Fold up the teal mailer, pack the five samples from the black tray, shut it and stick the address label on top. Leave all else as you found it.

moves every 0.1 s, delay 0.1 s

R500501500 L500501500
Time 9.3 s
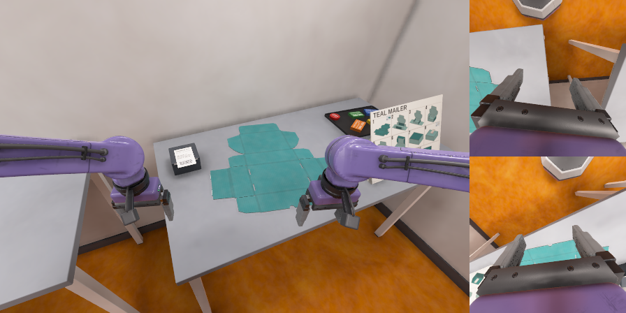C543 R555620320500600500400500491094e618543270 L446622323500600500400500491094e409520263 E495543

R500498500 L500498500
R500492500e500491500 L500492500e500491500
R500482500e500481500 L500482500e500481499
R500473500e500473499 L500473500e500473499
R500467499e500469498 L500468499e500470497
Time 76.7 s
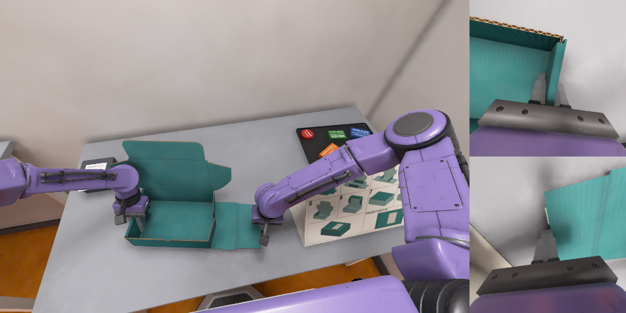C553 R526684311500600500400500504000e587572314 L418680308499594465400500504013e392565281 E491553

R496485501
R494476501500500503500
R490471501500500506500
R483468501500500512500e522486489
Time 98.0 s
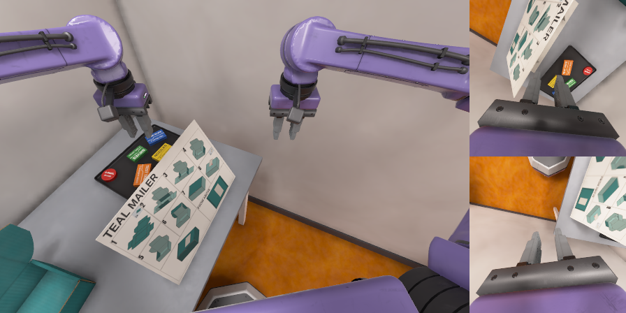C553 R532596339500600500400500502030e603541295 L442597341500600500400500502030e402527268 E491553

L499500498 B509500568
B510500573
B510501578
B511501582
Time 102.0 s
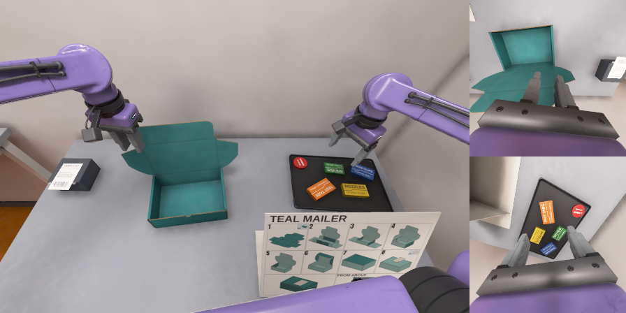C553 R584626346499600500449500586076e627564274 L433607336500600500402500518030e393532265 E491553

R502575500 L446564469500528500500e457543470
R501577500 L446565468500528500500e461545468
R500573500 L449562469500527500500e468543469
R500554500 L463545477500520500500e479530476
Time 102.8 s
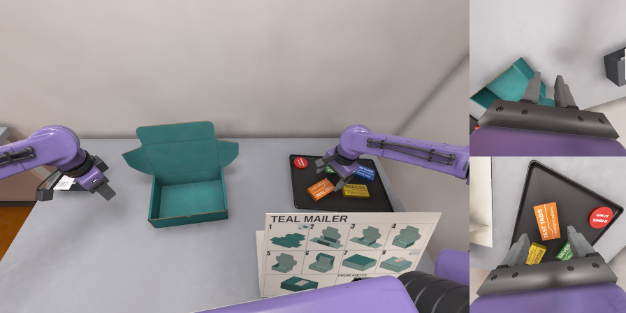C553 R586663346500600500451500587076e624568283 L407638321501600500421500562030e374553250 E491553

hold
hold
hold
R499500501 L499501501
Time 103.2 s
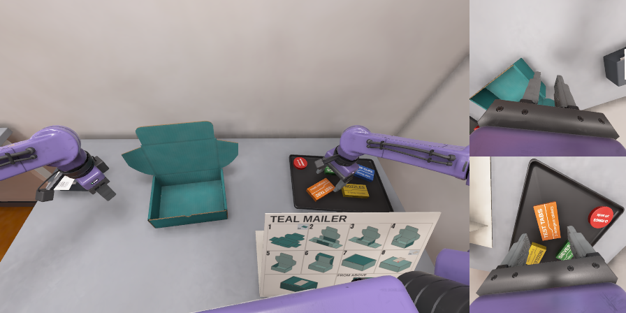C553 R586663346500600500451500587076e623568283 L407638321500600500421500561030e373554250 E491553

hold
R499501501
R499501501
hold
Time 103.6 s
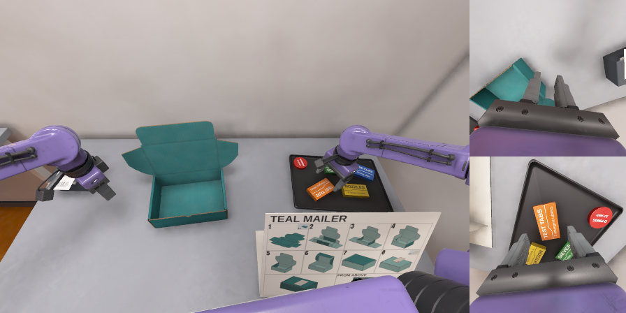C553 R586663346500600500451500587076e623568283 L407638321500600500421500561030e373553250 E491553

hold
L500501500
R500508500500500500503
R500521500
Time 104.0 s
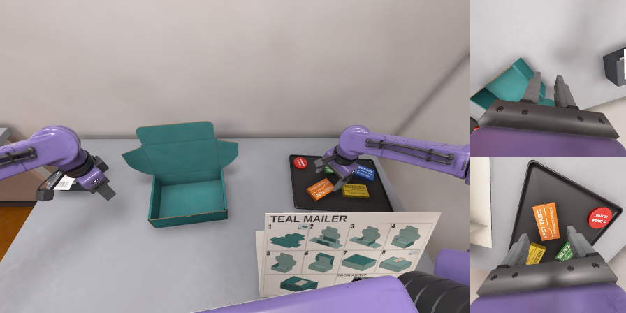C553 R586663346500600500451500587076e623567283 L407638321500600500421500561030e373553250 E491553

R500532500
R500537500e492509513
R500535500
R500530500
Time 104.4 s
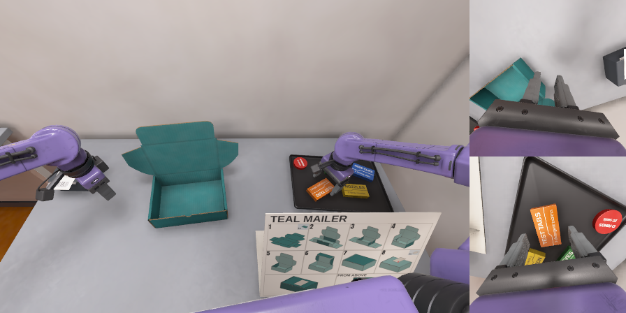C553 R586672346500600500451500587079e621569287 L407638321500600500421500561030e373553250 E491553

R500526500
R499524500
R500519500
R500513500
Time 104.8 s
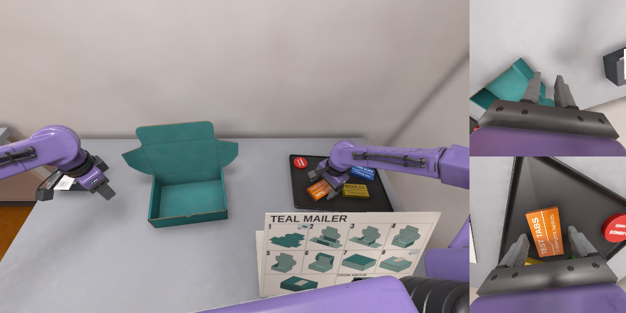C553 R585680347500600500451500587079e618571291 L407638321500600500421500561030e373553250 E491553

hold
hold
hold
hold
hold
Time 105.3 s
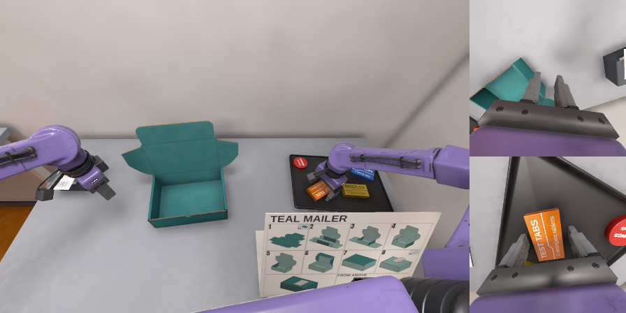C553 R585682347500600500451500587079e617572292 L407638321500600500421500561030e373553250 E491553

R500501500500500500460
R500501500500500500460
R500501500500500500460
R500501500500500500490
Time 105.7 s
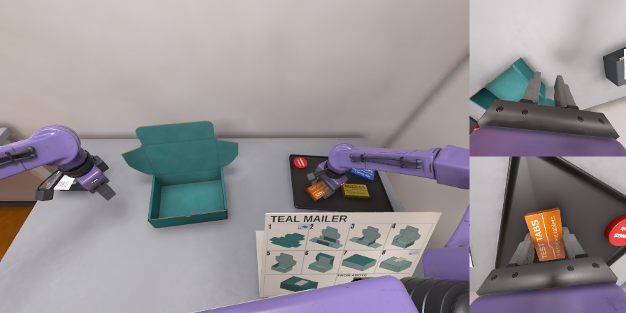C553 R585682346500600500451500587054e617572292 L407638321500600500421500561030e373553250 E491553

R500491500500500500490
R500474500500500500490
R498454500500499500500e516487478
R494439499500498500500
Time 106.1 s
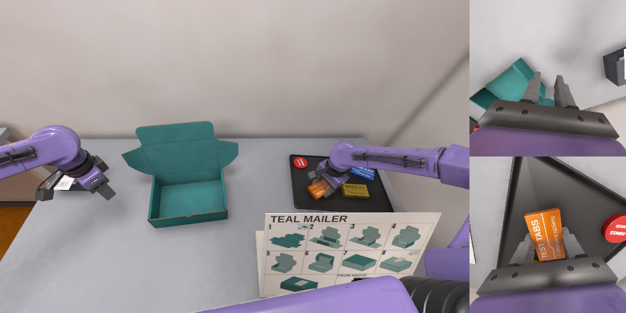C553 R586678346500600500451500587054e618571291 L407638321500600500421500561030e373553250 E491553

R480440498500493500500
R459453496499486500500
R438471494499478500500
R422485494499472500500e471486535
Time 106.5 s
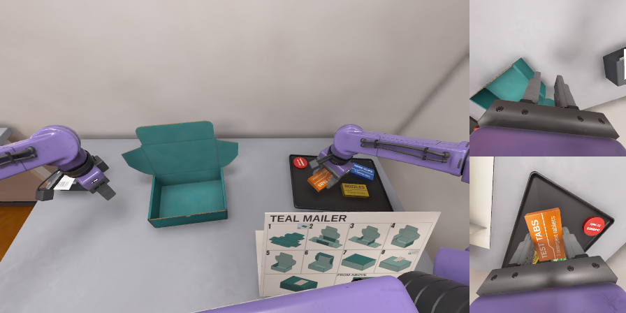C553 R578660346500600501444499583054e621567285 L406638321500600500421500561030e373553251 E491553

R414493493499469500500e463488541
R411496492500468500500e455491544
R410496491500468501500e450492543
R411496491500468501500e444493541
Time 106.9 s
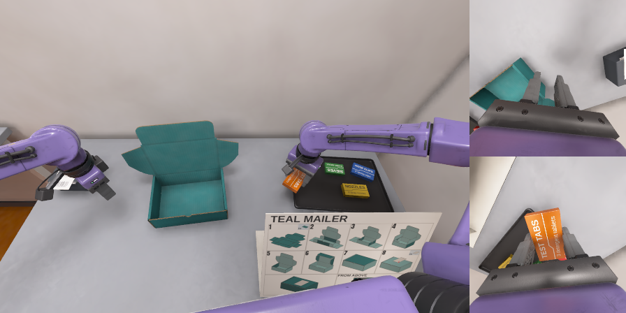C553 R552657344501600500420501559054e611562297 L407638321500600500421500561030e373553250 E491553

R410496491500469501500e442497537
R410497492500471501500e436500534
R410498492500473501500e435504529
R410500492500476501500e429507525
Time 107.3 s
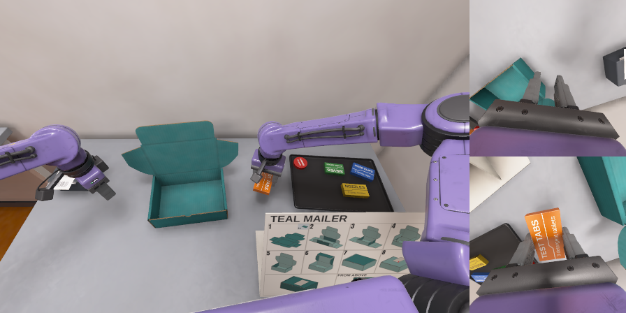C553 R523656341501600500404501529054e592560310 L407638321500600500421500561030e373553250 E491553

R410501492500479501500e428509519
R410503491501482501500e424514514
R410504491501485501500e424516507
R410505492501486501500e424519500
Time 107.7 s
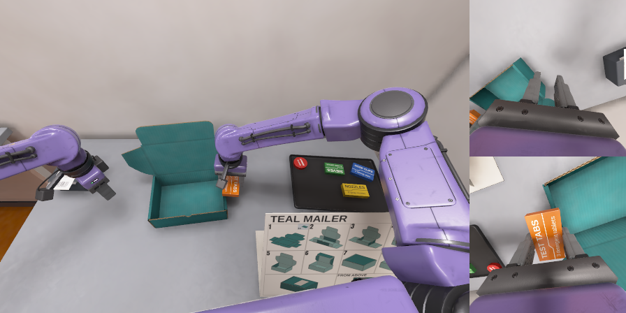C553 R495656339501600500400501506054e569563317 L407638321500600500421500561030e373553250 E491553

R410505492500487501500e421522493
R410505492500487501500e420527486
R424504493500490501500
R451503495
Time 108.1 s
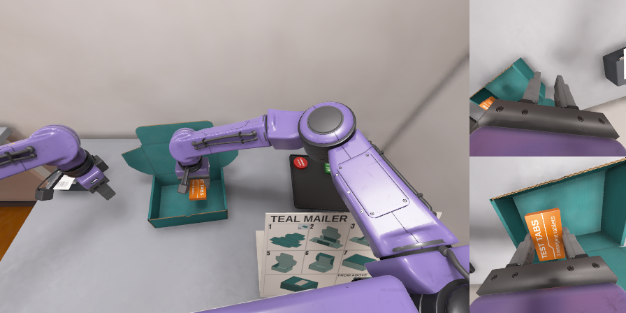C553 R466658336501600499400501491054e544570316 L407638321500600500421500561030e373553250 E491553

R478502498501497501500
hold
hold
hold
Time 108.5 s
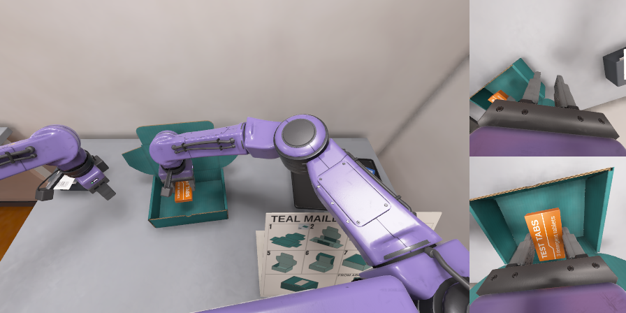C553 R458658335501600500401501487054e533574313 L407638321500600500421500561030e373553250 E491553

hold
hold
R500516501
R500531500
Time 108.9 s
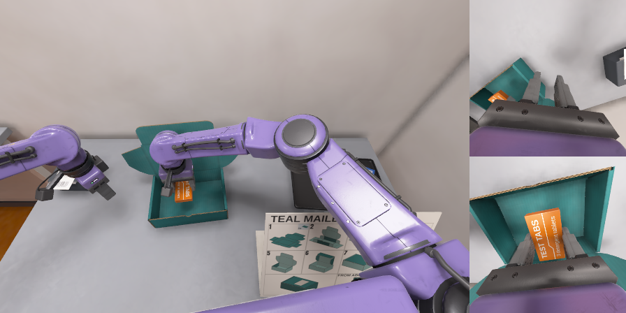C553 R458658335500600500401500487054e533574313 L407638321500600500421500561030e374553250 E491553

R501545500e493527494
R500549500e493531492
R500546500501499501500
R500540499
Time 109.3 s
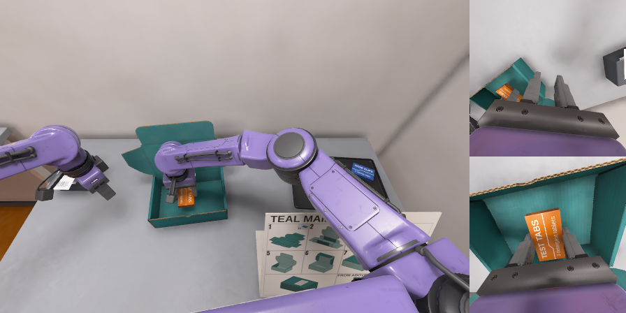C553 R458671335501600499401501487054e530581311 L407638321500600500421500561030e373553250 E491553

R501532500
R500525500
R500517500
R500509500500500500500
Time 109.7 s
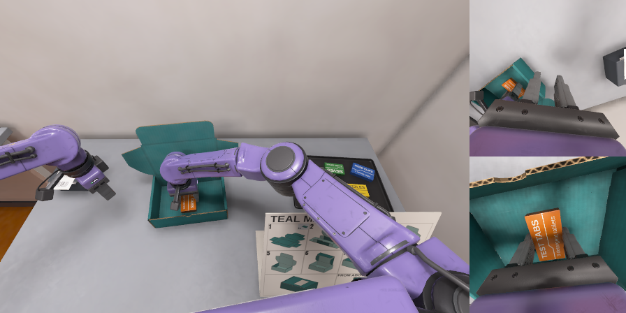C553 R458681335500600500401500486054e528589308 L407638321500600500421500561030e373553250 E491553

hold
hold
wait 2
R500502500500500500510
R500502500500500500509
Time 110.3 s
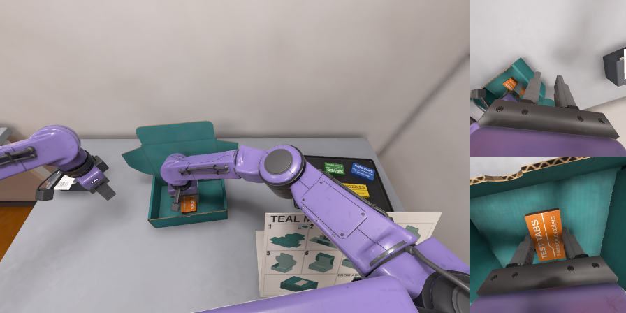C553 R458683335500600500401500486054e527590308 L407638321500600500421500561030e373553250 E491553

hold
hold
R500498500
R500483500
R501464500e511477512
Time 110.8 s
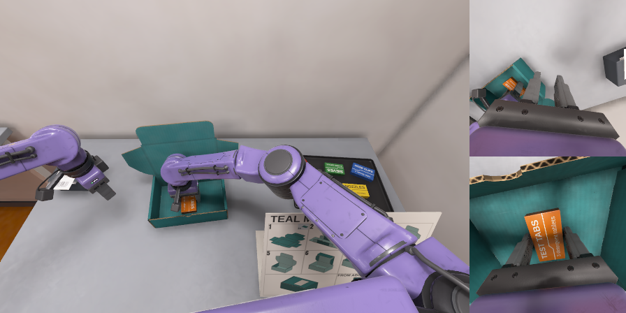C553 R458683335500600500401500486063e527590308 L407638321500600500421500561030e373553250 E491553

R502445500
R507434500500501500500
R521439501499502500500
R538452503499504499500e544458516
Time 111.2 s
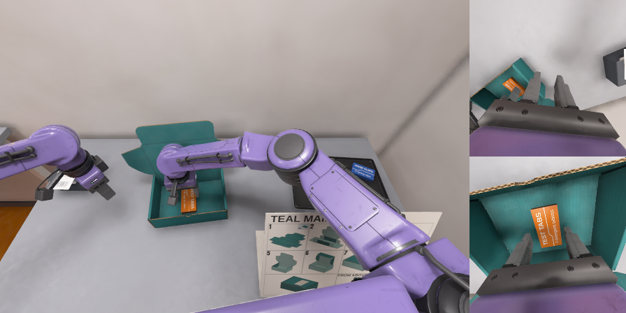C553 R458668335500600501401500486063e532580312 L407638321500600500421500561030e373553250 E491553

R558472505499506499500e559468516
R573486506499508500500e568476514
R583495507499509500500e575480509
R587499506499510500500e578481502
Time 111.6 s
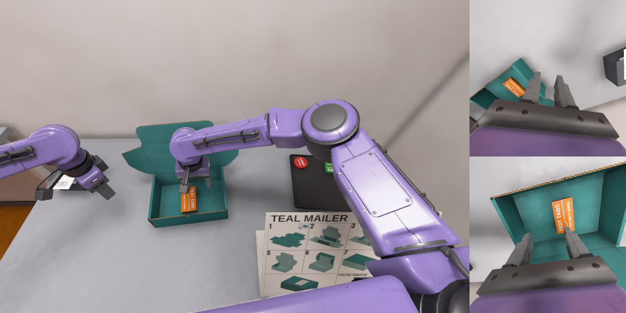C553 R473656337500600501400500492063e548568317 L407638321500600500421500561030e374553250 E491553

R588501505499512499500e576486496
R587501505499515499500e573488490
R587503505499518499500e572491484
R587504505499522499500e571492478
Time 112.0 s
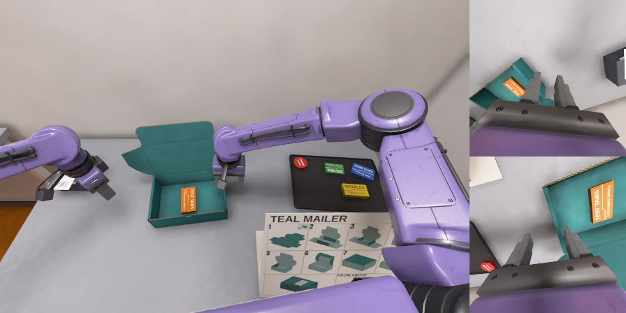C553 R500655339499600500400499504063e572563317 L407638321500600500421500561030e373553250 E491553

R587505504499526499500e568494473
R587506504500530499500e565496468
R587507503500534499500e563499463
R587507503500536500500e558502460
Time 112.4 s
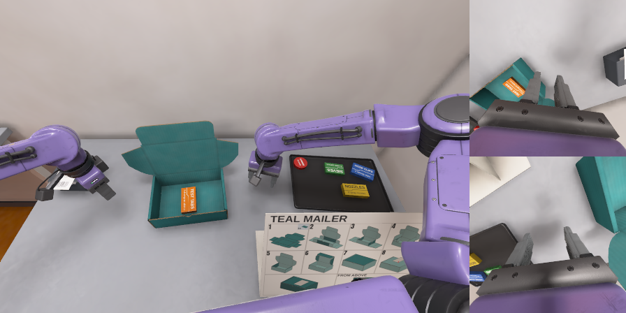C553 R527656340500600500405500530063e594561309 L407638321500600500421500561030e373553250 E491553

R587508503499537500500e554506457
R587508503499537500500e549509455
R588509504499538499500e544512454
R588509504499538499500e540514452
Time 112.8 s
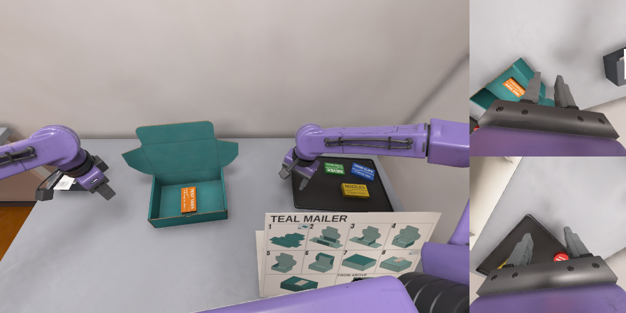C553 R555658342499600500423499564063e613562296 L407638321500600500421500561030e373553250 E491553

R588509503500538499500
R587508503500537499500
R588508503500537499500
R587508503499537499500
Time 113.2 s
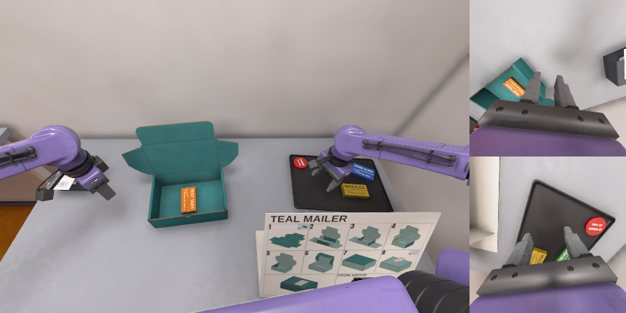C553 R582660343499600500456499590063e624567281 L407638321500600500421500561030e373553250 E491553

R588509503499538499500
R583509503499536499500
R561506502500526499500
R535504501500515499500
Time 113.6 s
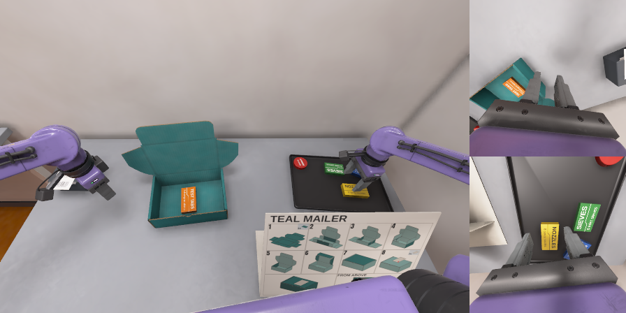C553 R610662344499600500495500600063e629572271 L407638321500600500421500561030e373553250 E491553

hold
hold
R501501500
hold
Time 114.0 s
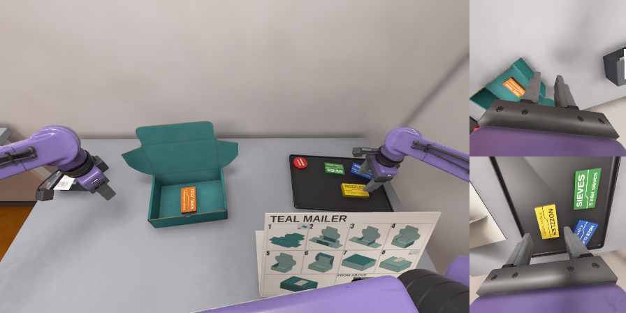C553 R618663345500600500508500600063e630572270 L407638321500600500421500561030e373553250 E491553

hold
hold
R501502500
hold
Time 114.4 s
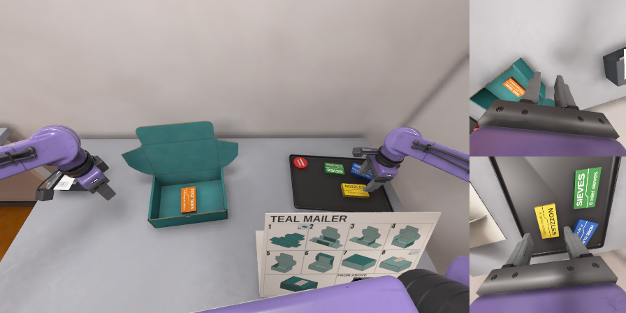C553 R618663345500600500508500600063e629572270 L407638321500600500421500561030e373553250 E491553

hold
R501501499
hold
hold
hold
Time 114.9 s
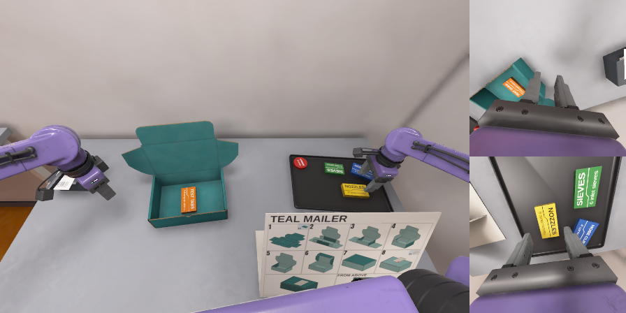C553 R619663344500600500508500600063e630573269 L407638321500600500421500561030e373553250 E491553

R499514501500500500510
R499527501
R499537501500501500500e493498520
R499537501e493501519
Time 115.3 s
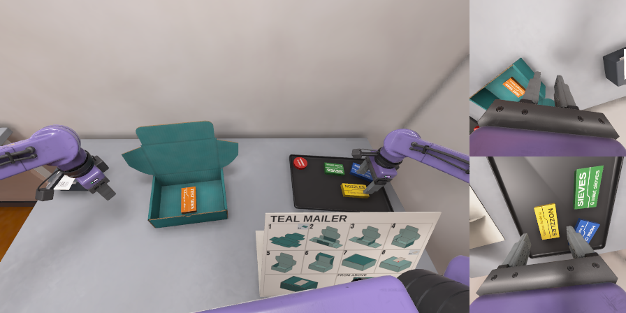C553 R619666345500600500508500600073e629572272 L407638321500600500421500561030e373553250 E491553

R499533501
R499528500
R499524499
R500521500
